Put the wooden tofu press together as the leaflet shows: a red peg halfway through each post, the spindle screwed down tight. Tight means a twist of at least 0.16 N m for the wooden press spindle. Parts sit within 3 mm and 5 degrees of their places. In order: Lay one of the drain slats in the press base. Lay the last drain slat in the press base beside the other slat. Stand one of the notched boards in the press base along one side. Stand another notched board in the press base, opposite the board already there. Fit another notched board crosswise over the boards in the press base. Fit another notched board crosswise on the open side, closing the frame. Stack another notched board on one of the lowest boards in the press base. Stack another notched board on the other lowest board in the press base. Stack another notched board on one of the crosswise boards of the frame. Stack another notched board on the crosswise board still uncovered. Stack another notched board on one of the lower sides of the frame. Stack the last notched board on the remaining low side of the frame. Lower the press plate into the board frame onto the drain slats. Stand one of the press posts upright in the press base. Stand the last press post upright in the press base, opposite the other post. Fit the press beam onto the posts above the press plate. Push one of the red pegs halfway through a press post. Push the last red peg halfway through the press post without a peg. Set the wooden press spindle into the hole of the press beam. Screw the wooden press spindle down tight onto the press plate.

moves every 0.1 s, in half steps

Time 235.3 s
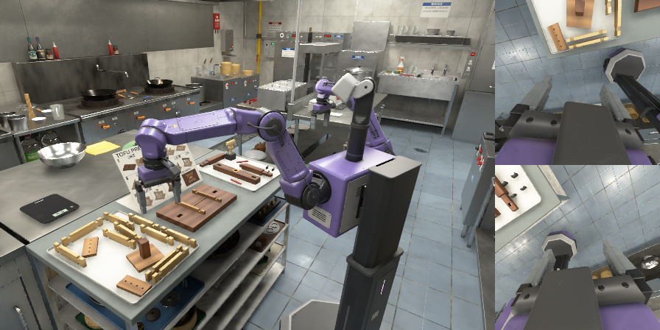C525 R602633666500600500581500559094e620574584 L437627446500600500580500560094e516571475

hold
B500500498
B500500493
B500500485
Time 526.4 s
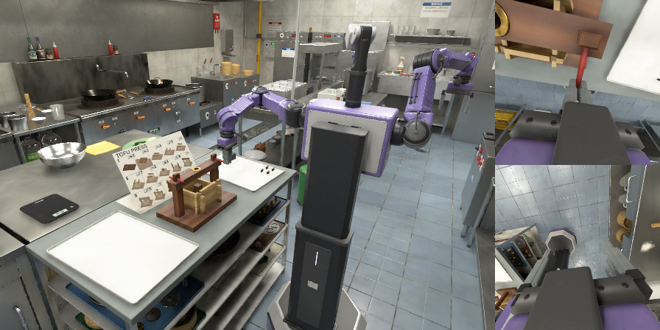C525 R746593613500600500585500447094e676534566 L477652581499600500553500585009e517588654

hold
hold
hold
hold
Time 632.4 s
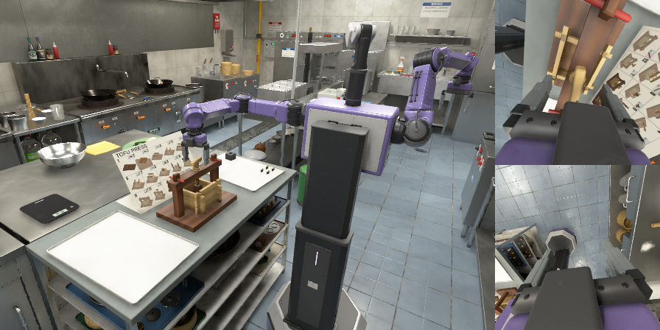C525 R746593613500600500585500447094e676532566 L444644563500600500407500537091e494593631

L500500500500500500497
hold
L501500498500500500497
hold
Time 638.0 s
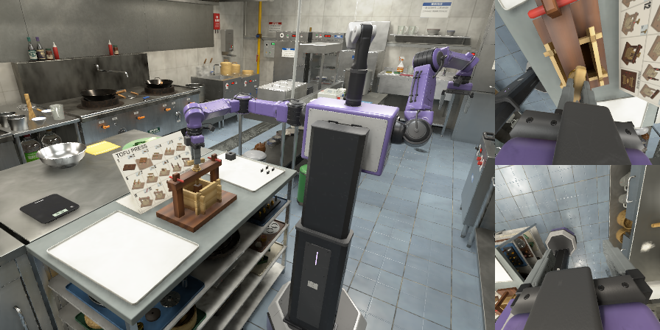C525 R746593613500600500585500447094e676532566 L444644563499600500455500590017e494593631

hold
hold
hold
hold
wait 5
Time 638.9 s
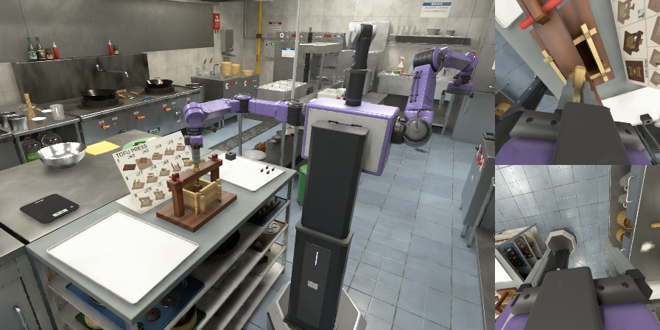C525 R747593613500600500585500447094e676532566 L444644563499600500468500595018e494593631

L500502500500504500532
hold
hold
hold
hold
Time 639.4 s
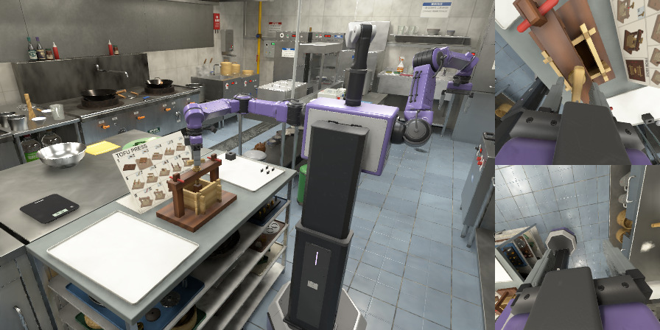C525 R746593613500600500585500447094e676532566 L444644563499600500469500595050e494593631

hold
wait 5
L500496500
L501490498
L501480498
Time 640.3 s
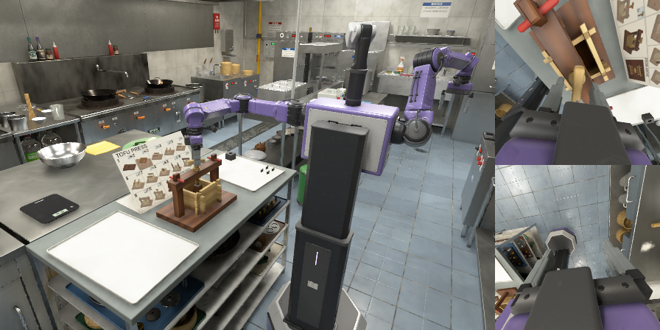C525 R746593613500600500585500447094e676532566 L444643563499600500469500595050e494593631

L500470500
L499458506
L501450513501498498500
L505446528501496498500
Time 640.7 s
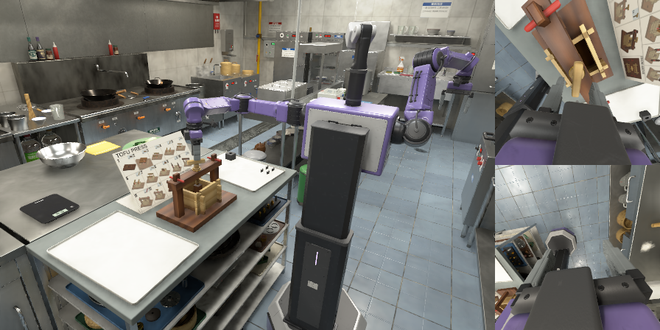C525 R746593613500600500585500447094e676532566 L444637564499600500469500595050e494593631

L511446546500496500500
L514450569500494500500
L518456590500492500500
L522462605501490498500e553488564
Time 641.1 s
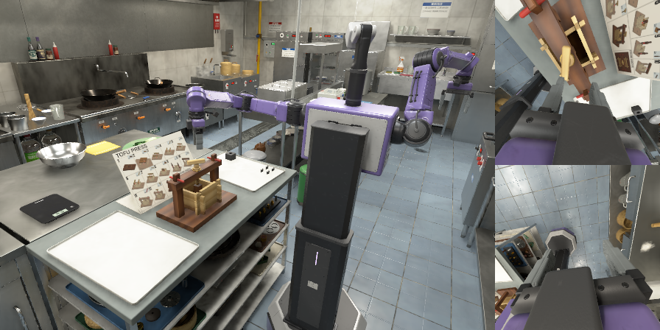C525 R746593613500600500585500447094e676532566 L445629572499600500466500594050e499593638

L525464615500488500500
L528470618501488498500
L533476621500488500500
L540484621503490499500e584490564
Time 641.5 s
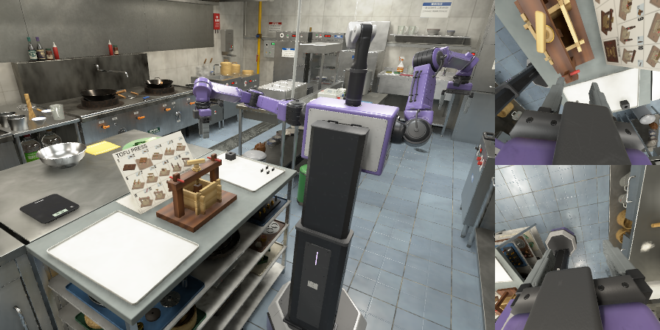C525 R746593613500600500585500447094e676532566 L450623592499600499460500592050e511590650

L544490621503490499500e590492560
L545496624503490499500e593494553
L542498625501488498500e595492547
L542500627501488498500e596490539
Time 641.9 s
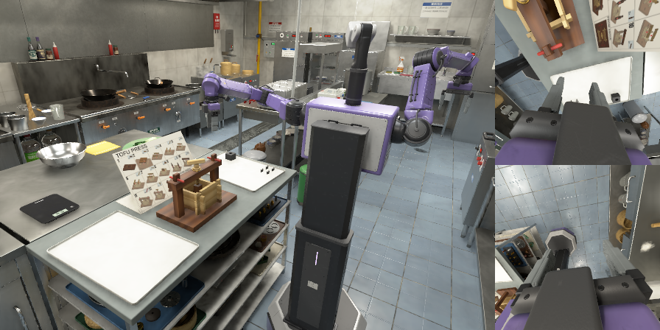C525 R746593613500600500585500447094e676532567 L458621616499600500453500588050e527589660

L542500627501488498500e593488531
L542500627500490500500e590486523
L542500625500490500500e584486518
L541500622502490501500e578484511
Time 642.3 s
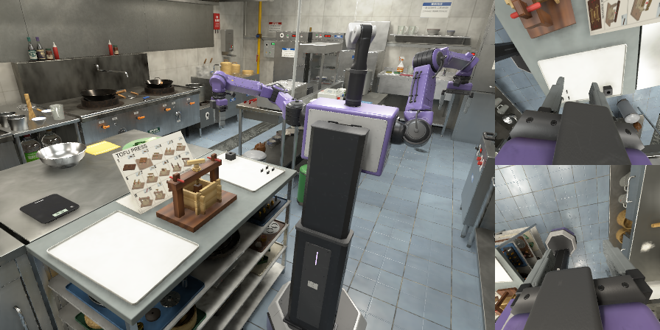C525 R746593613500600500585500447094e676533566 L465621639499600499447500585050e543587665

L540500615503490499500e567484507
L533500601503490499500e553486503
L528498582e539488501
L521498559500496500500
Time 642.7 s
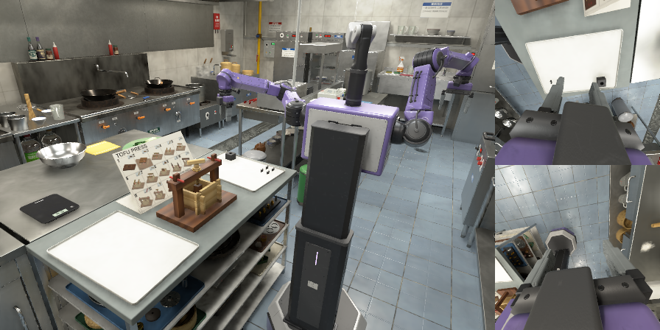C525 R746593614500600500585500447094e676532566 L471621657499600500442500582050e553585666

L513500540500496500500
L506500522
hold
hold
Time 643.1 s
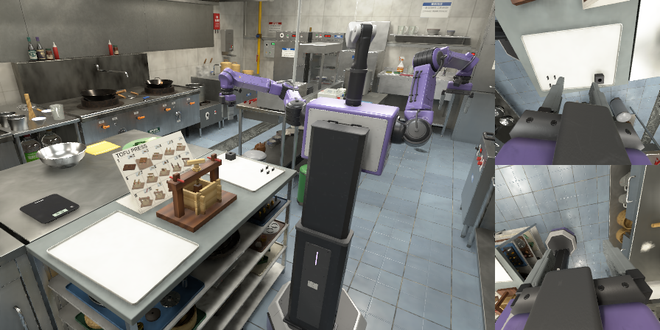C525 R746593613500600500585500447094e676532566 L473621663499600499441500581050e555584666

hold
hold
hold
hold
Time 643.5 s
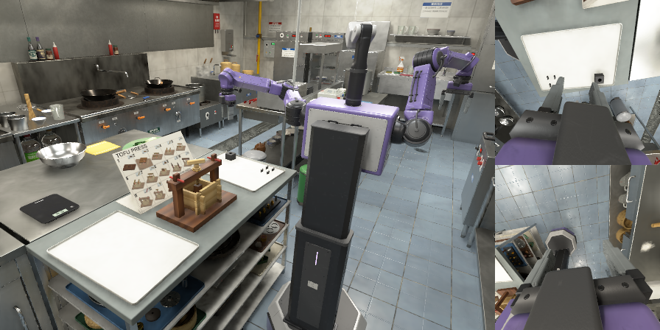C525 R746593613500600500585500447094e676532566 L473621663499600500441500581050e555584666

hold
hold
hold
hold
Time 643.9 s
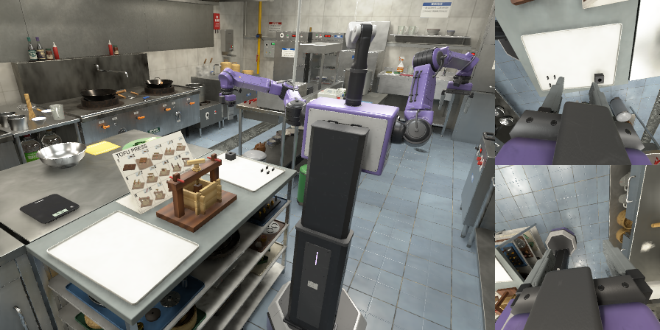C525 R746593613500600500585500447094e676532566 L473621663499600500441500581050e555584666

done
